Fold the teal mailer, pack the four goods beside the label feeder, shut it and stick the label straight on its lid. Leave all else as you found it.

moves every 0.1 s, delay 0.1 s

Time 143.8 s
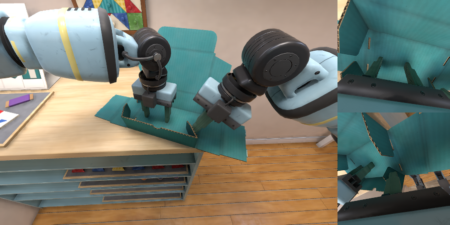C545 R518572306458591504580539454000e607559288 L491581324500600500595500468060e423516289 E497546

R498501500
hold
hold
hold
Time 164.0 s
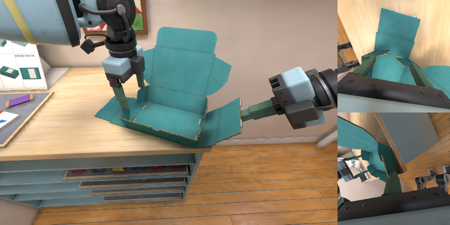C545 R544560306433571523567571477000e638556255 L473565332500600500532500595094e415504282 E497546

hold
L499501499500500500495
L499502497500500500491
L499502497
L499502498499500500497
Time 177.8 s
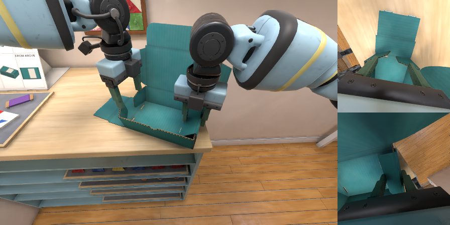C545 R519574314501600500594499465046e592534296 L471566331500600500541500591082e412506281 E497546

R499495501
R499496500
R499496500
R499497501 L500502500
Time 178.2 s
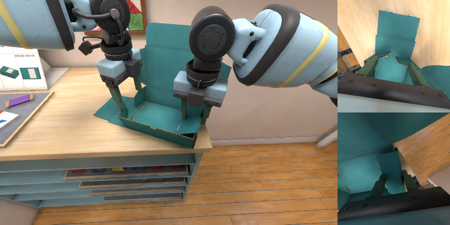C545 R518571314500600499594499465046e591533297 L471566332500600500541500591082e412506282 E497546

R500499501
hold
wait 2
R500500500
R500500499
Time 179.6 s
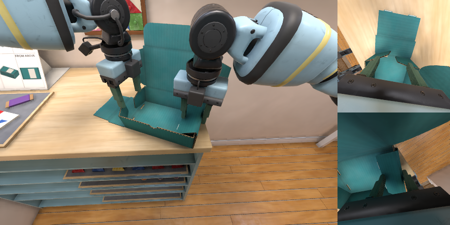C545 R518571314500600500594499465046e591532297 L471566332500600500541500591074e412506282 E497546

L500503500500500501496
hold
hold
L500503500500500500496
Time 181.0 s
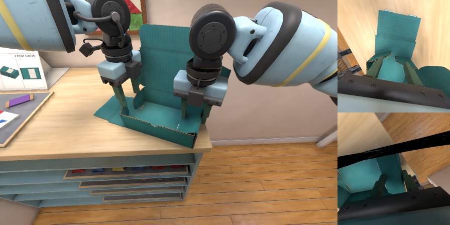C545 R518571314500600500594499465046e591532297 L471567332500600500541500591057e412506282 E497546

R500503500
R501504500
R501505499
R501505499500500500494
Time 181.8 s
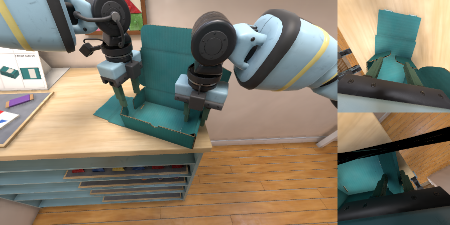C545 R519573313500600500594500465035e592534296 L471567332500600500541500591058e412506282 E497546

R502505500
R502506500500500500494
R502505500
R501504500
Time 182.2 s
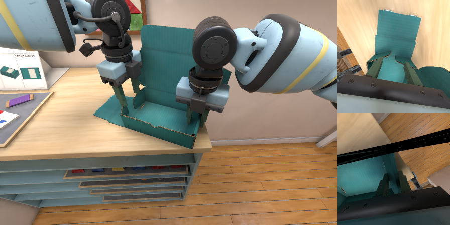C545 R520575313500600500594500465026e593535296 L471567332500600500541500591058e412506282 E497546

hold
hold
hold
R500501501500500499495
R502502500
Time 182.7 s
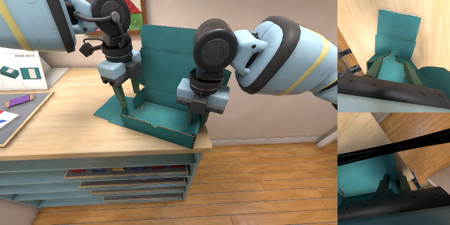C545 R520576313500600500594500465026e594535296 L471567332500600500541500591058e412506282 E497546

R502503500500500500493
R502504500
R501504500500500500495
R502503500
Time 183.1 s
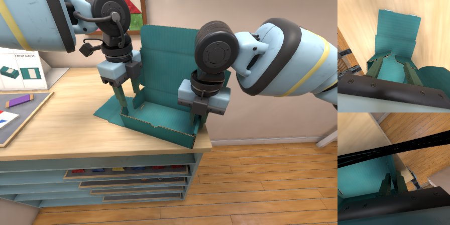C545 R521577313501600500594499465013e595536296 L471567332500600500541500591058e412506282 E497546

R501502500499500500496
R502502501
hold
hold
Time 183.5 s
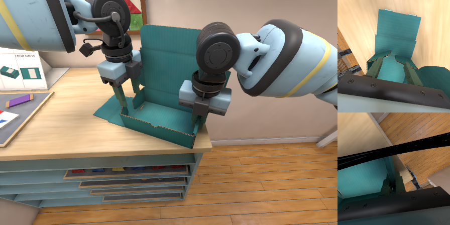C545 R522577313500600500594500465010e595536296 L471567332500600500541500591058e412506282 E497546

hold
hold
hold
hold
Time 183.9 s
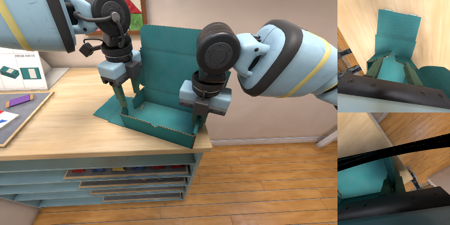C545 R522577313500600500594500465010e595536296 L471567332500600500541500591058e412506282 E497546

hold
hold
hold
R501501501500500499496
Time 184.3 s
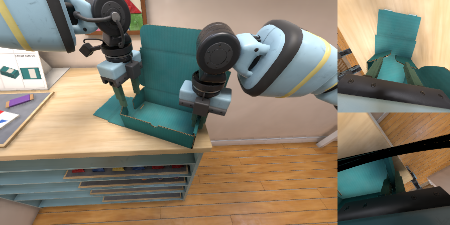C545 R522577313500600500594500465009e595536296 L471567332500600500541500591058e412506282 E497546

hold
hold
R501501501500500500504
hold
R501502501
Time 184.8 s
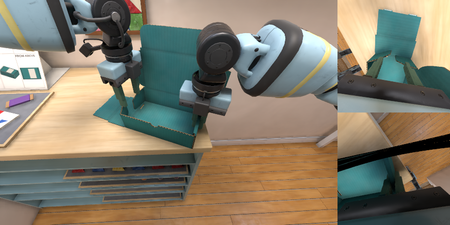C545 R522577313500600500594500466008e595536296 L471567332500600500541500591058e412506282 E497546

R501503501
hold
hold
R501504501500500499490
R501505501
R501507501
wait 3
R501508501
hold
hold
R501507501
hold
hold
R501508501
hold
hold
R500501501500500500500
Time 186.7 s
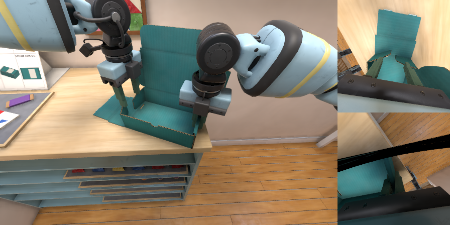C545 R522577313500600500594500466008e595536296 L471567332500600500541500591058e412507282 E497546

hold
hold
hold
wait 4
R500500501500500500515
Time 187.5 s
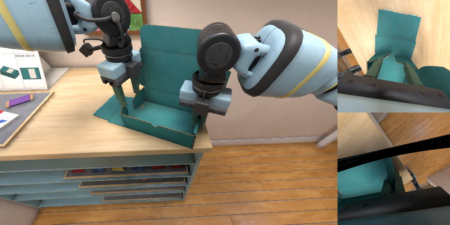C545 R522577313500600500594500466008e595536296 L471567332500600500541500591058e412506282 E497546

R500500501500500500506
hold
hold
hold
R501503501504500498500
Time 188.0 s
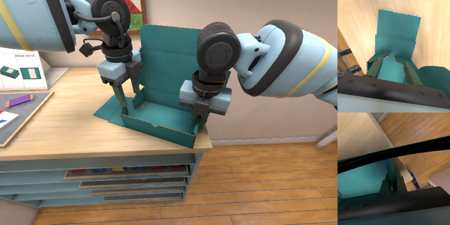C545 R522577313500600500594500466014e595536295 L471567332500600500541500591058e412506282 E497546

R502506503508500496500
R503505504511500496500
R503502505511500496500
R502499505511500496500
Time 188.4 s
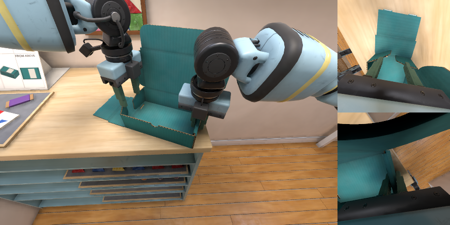C545 R522578314504599510594500466014e595536296 L471567332500600500541500591058e412506282 E497546

R502499505511500496500
R502499505511500496500
R502499505511501496500
R501499505511500496500e496487500
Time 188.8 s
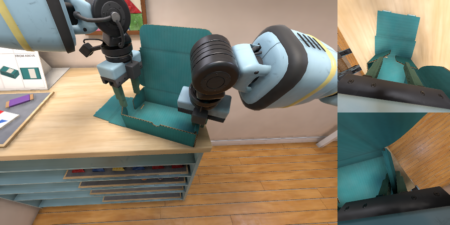C545 R523578316509596526594500466014e594534296 L471567332500600500541500591058e412506282 E497546

R502499504511500496500e495480499
R502498504511500496500
R502499505511500495497
R502498506511500496503
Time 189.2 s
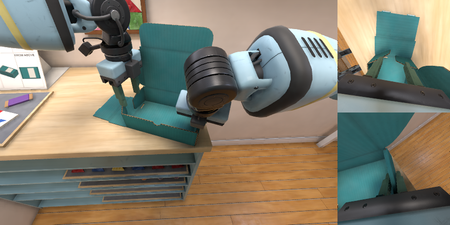C545 R524577317515590542594500466014e593527295 L471566331500600500541500591058e412506282 E497546

R501498505511500496500e493487500
R502499504511501495496e490479499
R502499504510501496500
R501499504510500496500e490487500
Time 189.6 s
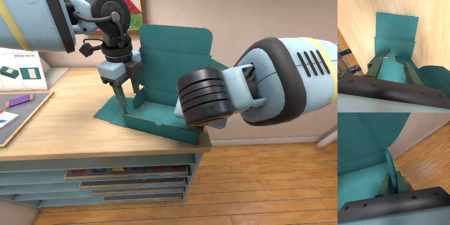C545 R525577320521580556594500465015e589523295 L471567332500600500541500591058e412506282 E497546

R501498505511500496500e487482499
R501499504508500497500
hold
R501501501500501499500
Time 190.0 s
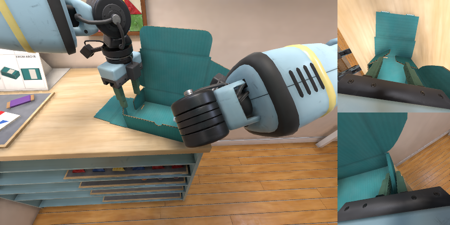C545 R525577321523571567594501466015e586518295 L471568332500600500541500591058e412507282 E497546

hold
hold
R500501502500499499500
R500502502499498499500
R501502502499497499500
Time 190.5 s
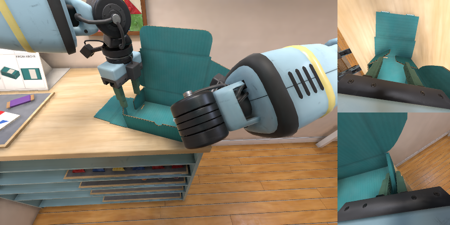C545 R525577321523570567594500467014e586518295 L471568332500600500541500591058e412507282 E497546

R501502502499497499500
R501502502500498499500
hold
hold
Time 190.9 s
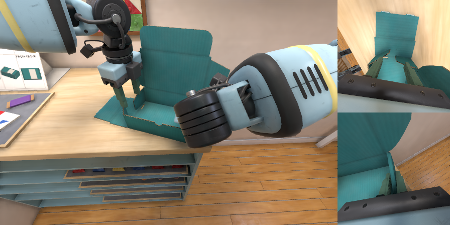C545 R525577322521571567596499470014e587518295 L471568332500600500541500591058e412507282 E497546

R501502501
R501504501
R501506501
R501506501
R501506501
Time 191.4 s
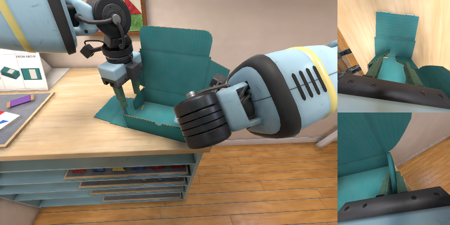C545 R525577322521571567596499470014e587518295 L471568332500600500541500591058e412507282 E497546

R501507501
hold
hold
R501506501501499499495
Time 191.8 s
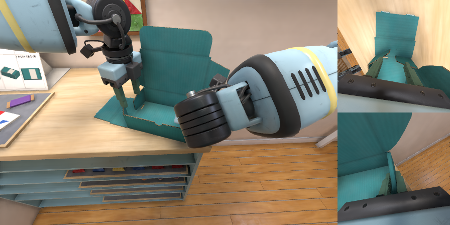C545 R525577322521571567595500470014e587519295 L471568332500600500541500591058e412507282 E497546

R501507501
hold
hold
R500506502501500499497
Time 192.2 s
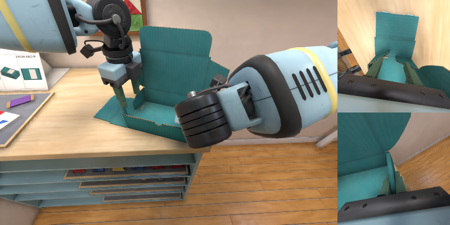C545 R525578322521571567596500471010e587519295 L470568332500600500541500591058e412507282 E497546

R500506502501500499497
R500507502
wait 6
R500506502
hold
hold
R500507502501500499496
R500509502
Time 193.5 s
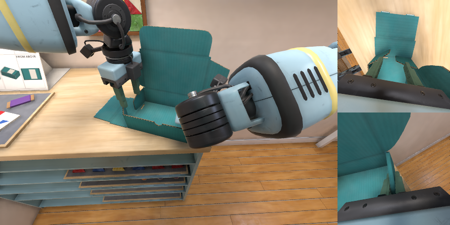C545 R525578322521571567596500471009e588519295 L470568332500600500541500591058e412507282 E497546

R500511502
R500512502
hold
hold
hold
hold
hold
hold
R500513502
hold
R500512502
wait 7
R500512502501500499514
R500512502501500499503
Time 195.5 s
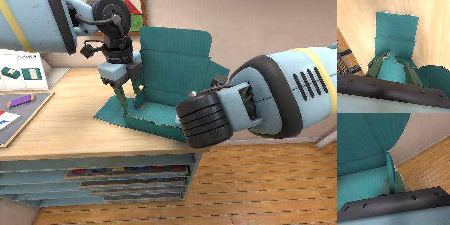C545 R525578322520571567596500471009e588519295 L470568332500600500541500591058e412507282 E497546

R500510502
R500505502
R500502502
R500501502
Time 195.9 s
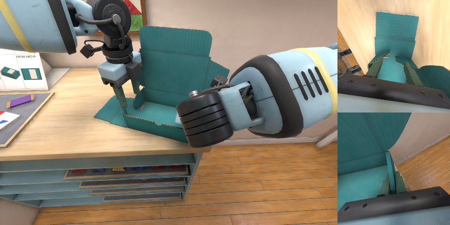C545 R525578322520572566596500471012e588519295 L470568332500600500541500591058e412507282 E497546

hold
R500502502
R500501502501501499488
hold
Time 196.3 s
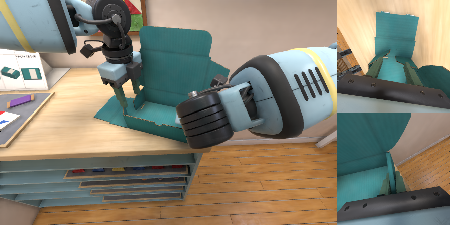C545 R525577322520571567596500471011e588519295 L470568332500600500541500591058e412507282 E497546

hold
R500501501
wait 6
R500502501501500499507
R500505501
R500508501
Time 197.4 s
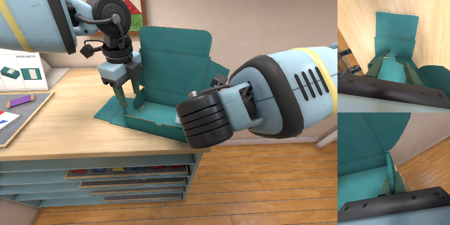C545 R525577322520571567596500471009e588519295 L470568332500600500541500591058e412507282 E497546

R500511501
R500512501
R500513501
R500512501501501499507
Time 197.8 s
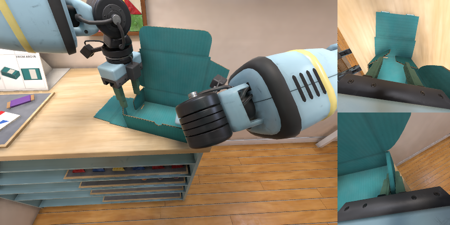C545 R525578322520571567596500471010e588520296 L470568332500600500541500591058e412507282 E497546

R500512501
R500513502
hold
hold
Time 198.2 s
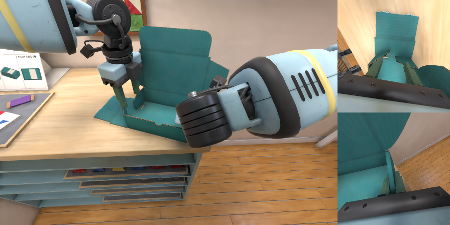C545 R525579322520572566596500471010e588520296 L470568332500600500541500591058e412507282 E497546

hold
R500513502
hold
hold
